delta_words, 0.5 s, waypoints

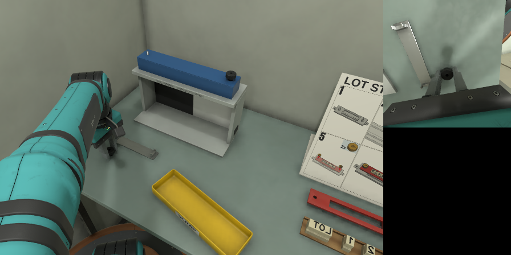R -235 601 518, 1 100 0, -48 0 -88, 27. Camera 627, 1 69 72, 100 -2 0

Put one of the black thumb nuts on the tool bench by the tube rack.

R down 9 near 1 close 10
